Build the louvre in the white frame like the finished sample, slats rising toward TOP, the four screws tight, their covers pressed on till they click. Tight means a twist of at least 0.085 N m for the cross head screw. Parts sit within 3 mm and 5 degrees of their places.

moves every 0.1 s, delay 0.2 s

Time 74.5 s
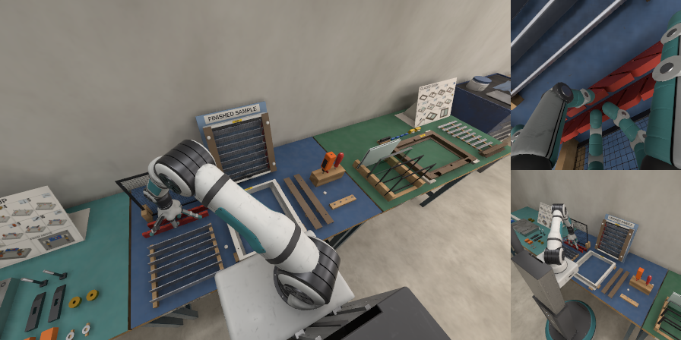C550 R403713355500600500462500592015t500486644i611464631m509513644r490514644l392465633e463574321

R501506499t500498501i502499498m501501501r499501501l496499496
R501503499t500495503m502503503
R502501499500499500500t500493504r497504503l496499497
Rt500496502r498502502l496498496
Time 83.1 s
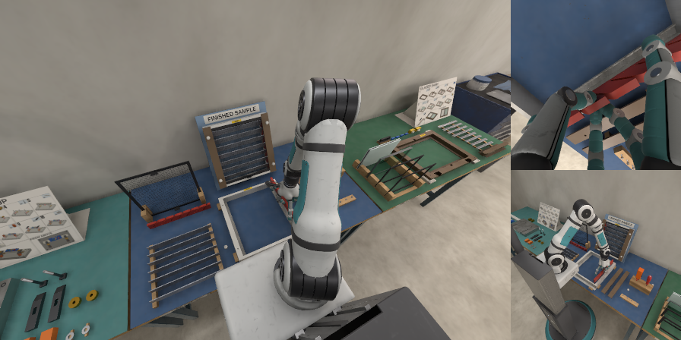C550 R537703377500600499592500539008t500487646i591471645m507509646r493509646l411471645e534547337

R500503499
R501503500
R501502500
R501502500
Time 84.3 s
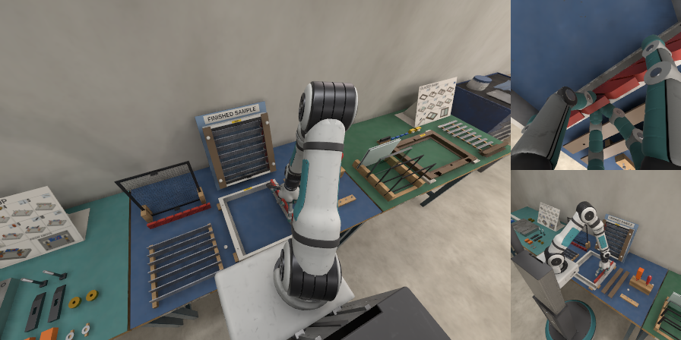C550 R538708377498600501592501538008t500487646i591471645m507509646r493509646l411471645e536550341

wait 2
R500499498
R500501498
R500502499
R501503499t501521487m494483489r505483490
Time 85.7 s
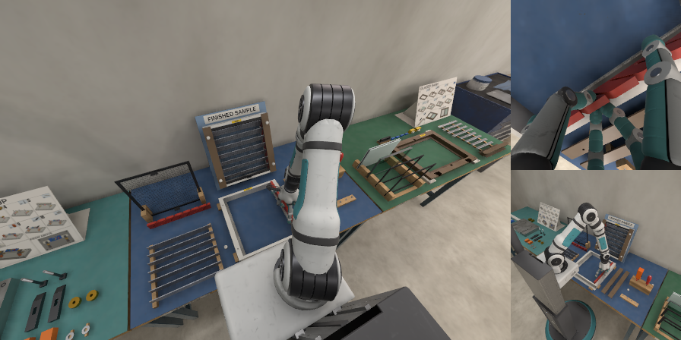C550 R538711377498600501592501538007t500487647i591471645m507508645r494508645l411471645e536552343

hold
R500501499t500511493m497492495r502492495
Rt500499500m500499500r500499500
Rm500501500r500501500
Rm501501500r499501500
Rt500501499
Rt500500499m502502500r498502500
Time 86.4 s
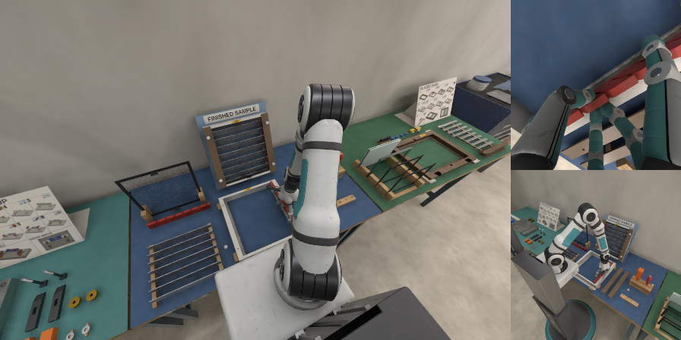C550 R538711377498600501592501538010t500484648i591471645m507509646r494509645l411471645e536552343

R501500499t500499499m503503501r497503501
Rt500499499m503504501r497504501
Rt500499499m503504501r497504501
hold
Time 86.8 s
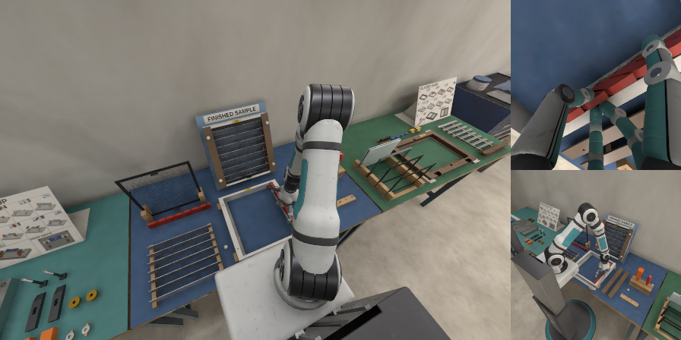C550 R538711377498600501592501538012t500483647i591471645m509510645r493510645l411471645e536552343

Rt500500501m502503501r498503501
Rt500501500
Rr498502502
Rm501502502
hold
Rt500495500i509497495m504507502r495507502l490497495
R502500499t500492500i513496492m507511502r492512502l487496492
R502499500t500489501i513496492m510516502r489516502l483495490
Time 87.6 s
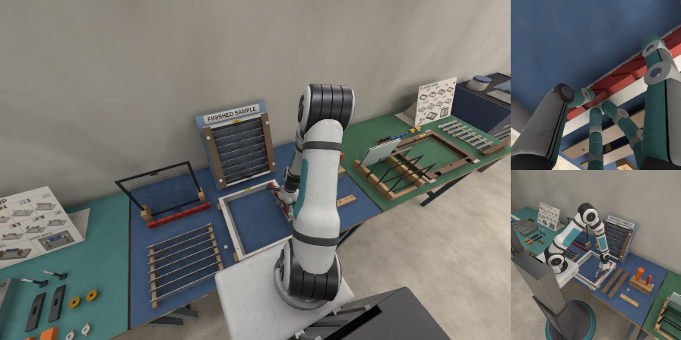C550 R538711377498600501592501538016t500483646i591471645m510512645r491512645l411471645e536552343

R503499501t500489500i511496492m512518501r487519501l485495489
R503499501t500488500i510496492m513519499r486519500l489497491
R503499501i508497493m511516499r489516500l493498494
R504498501m503504500r496506500
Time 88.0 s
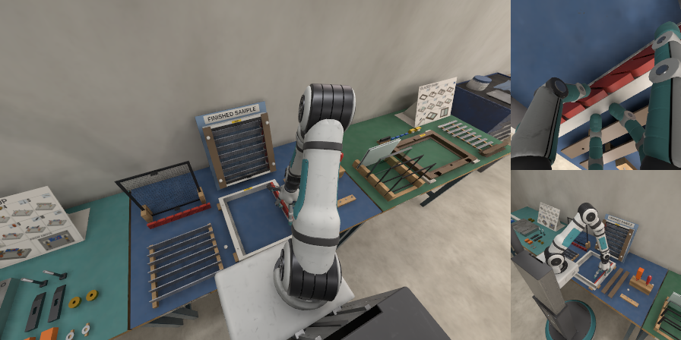C550 R539711377498600501592501538043t500472647i604466637m518525647r482524646l395466635e536552343

R504498500i503499497m497495500r503496500
R504499500m495492500r506492500
R503500500m496494500
Ri503499497
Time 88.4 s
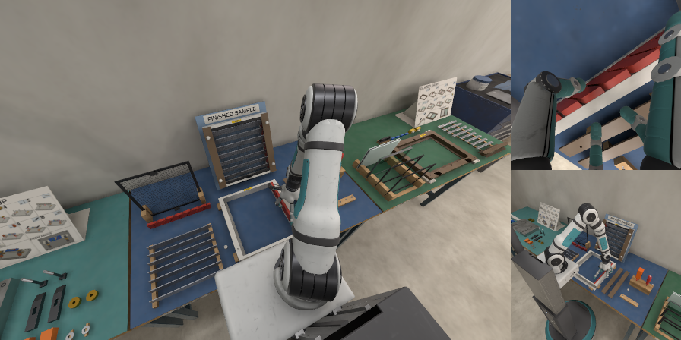C550 R540711378498600501592501538067t500464646i611464631m526536646r474536646l387463629e537552343

hold
hold
hold
R501501499
R500503500
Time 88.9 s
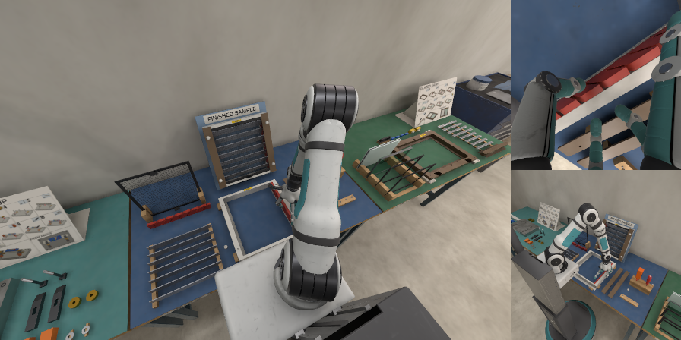C550 R541711378498600501592501538057t500464646i612464630m522530646r479530646l387463629e538552343

R500505500
R500507499
R500508499
R500509499
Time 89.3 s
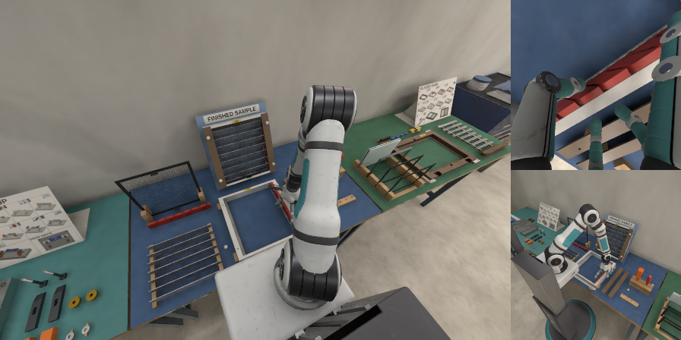C550 R541713378498600501592501538057t500464646i612464630m522530646r479530646l387463629e538554344

R501509499
R501508499
R500506499
R499504499
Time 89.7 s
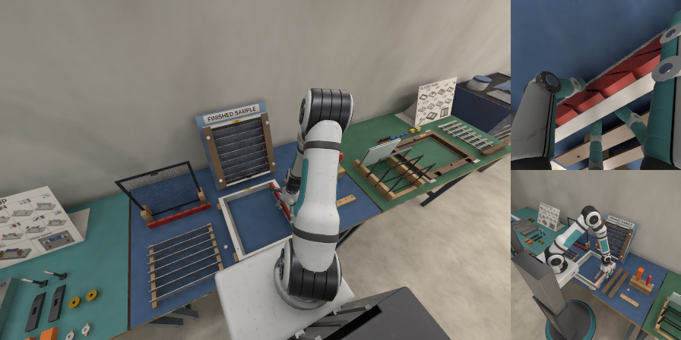C550 R541717378498600501592501538057t500464646i612464630m522530646r479530646l387463629e538557347

R500503499
hold
hold
hold
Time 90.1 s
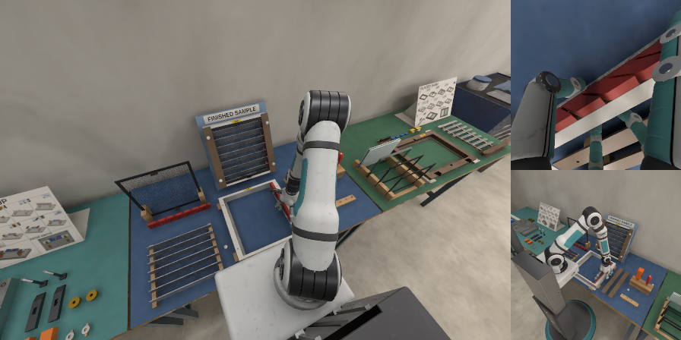C550 R541719378498600501592501538057t500464646i612464630m522530646r479530646l387463629e538559348

R499499499t500503500i501500499m498498500r502498500
Rt500507500m496495500r504495500
Rt500510500m494493500r505492500
Rt500510500m494491500r506491500
Rt500505500m498496500r502496500
Rt500501500m500499500r500499500
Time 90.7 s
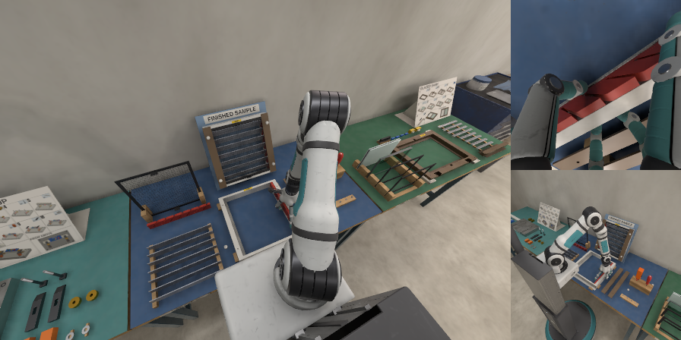C550 R540719378498600501592501538047t500470647i611464631m519526646r482526646l387463629e538559348

Rt500502498i501500499m499498498r502498498l501500501
Rt500506497i498500501m497496497r503495497l506502505
Rt500507497i495502504m496495497r504494497
Ri494502505m496495498l506502505
